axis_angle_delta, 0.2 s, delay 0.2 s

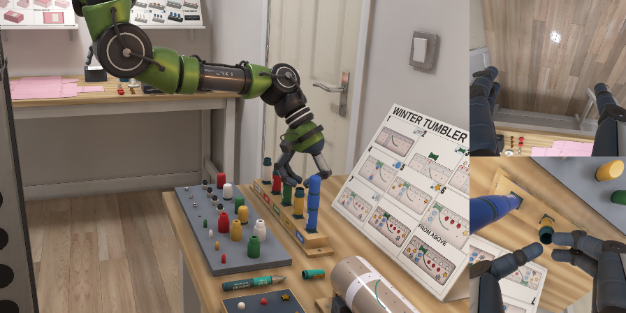R 538 -278 91, 0 0 -100, -57 82 0, 10, tips 0 -14 128, 12 13 130, -12 11 129. L 253 741 238, 0 0 -100, -100 0 0, 126, tips 0 75 145, 12 -74 147, -12 -74 147. Base. Camera 22 -1178 519, 34 88 -33, 93 -36 2

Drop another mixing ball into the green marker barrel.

right position: 0.0 0.0 0.0; gripper: 1.6; thumb: 0.0 -0.3 0.1; index: 0.0 0.2 0.0; middle: 0.0 0.4 0.1
left rotation: 1.00 0.02 -0.02 0.1
base: 0.0 0.0 0.0
